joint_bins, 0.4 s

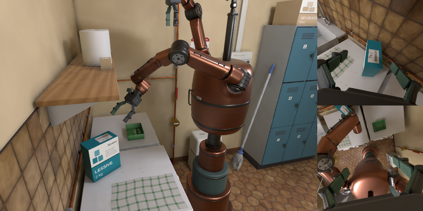R joints 169 47 -137 64 -18 115 -149, 341 -95 874, 0 0 -100, 0 -100 0, 138. L joints 119 19 -127 75 -100 62 -67, 722 68 358, 70 38 -61, 46 -89 -3, 138. Torso joints 589. Camera 734 1153 890, -22 -89 -39, -97 24 0

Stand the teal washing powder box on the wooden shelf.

128 128 128 129 128 128 128 255 107 115 133 94 114 134 125 255 128
